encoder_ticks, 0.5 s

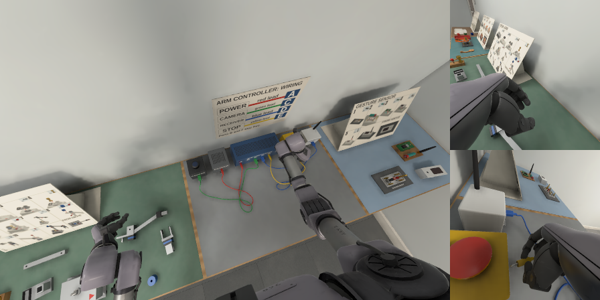R joints 12 19 68 -12 -88 123, 427 -533 833, 20 0 -98, -54 -83 -11, 0, tips 8 39 109, 21 52 112, 5 45 64, -12 43 57, -28 40 52. L joints -32 23 135 -12 -68 107, 358 371 1004, 55 -30 -78, -31 -94 14, 24, tips 15 -27 124, 22 -66 125, 5 -67 125, -11 -40 66, -27 -38 60. Torso joints 565. Base. Head -18 65. Camera 218 -19 1656, 40 -13 -91, -31 -95 0
2183,2268,2825,1908,1042,3444,0,8,39,109,21,52,112,5,45,64,-12,43,57,-28,40,52,1684,2310,3582,1907,1278,3267,24,15,-27,124,22,-66,125,5,-67,125,-11,-40,66,-27,-38,60,565,0,0,2048,1843,2788

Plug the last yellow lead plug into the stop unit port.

2219,2268,2785,1931,1010,3497,0,18,53,101,20,37,100,5,45,64,-12,43,56,-28,40,51,1684,2311,3582,1907,1278,3267,24,14,-28,125,22,-67,126,5,-67,125,-11,-41,65,-27,-38,60,565,0,0,2048,1844,2788
